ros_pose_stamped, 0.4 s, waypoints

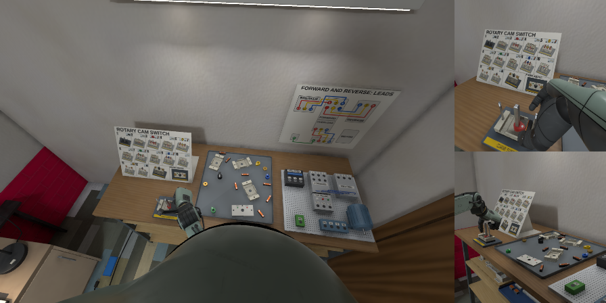R 399 348 76, -6 52 -85, 99 10 -1, 32, tips 19 21 149, 20 92 150, 8 52 89, -13 48 80. Base. Camera 103 16 953, 60 13 -79, 21 -98 0
pose: {position: {x: 0.3992, y: 0.3480, z: 0.0760}, orientation: {x: -0.645, y: -0.713, z: -0.181, w: 0.206}}
gripper: {position: 0.0322}
thumb: {thumb_x: 0.0194, thumb_y: 0.0207, thumb_z: 0.1487}
index: {index_x: 0.0197, index_y: 0.0917, index_z: 0.1499}
middle: {middle_x: 0.0079, middle_y: 0.0524, middle_z: 0.0895}
ring: {ring_x: -0.0135, ring_y: 0.0483, ring_z: 0.0796}
base: {forward: 0.0000, left: 0.0000, turn_left: 0.000}

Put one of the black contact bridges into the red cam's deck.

pose: {position: {x: 0.4007, y: 0.3479, z: 0.0328}, orientation: {x: -0.648, y: -0.710, z: -0.187, w: 0.203}}
gripper: {position: 0.0321}
thumb: {thumb_x: 0.0196, thumb_y: 0.0213, thumb_z: 0.1487}
index: {index_x: 0.0197, index_y: 0.0918, index_z: 0.1499}
middle: {middle_x: 0.0079, middle_y: 0.0524, middle_z: 0.0896}
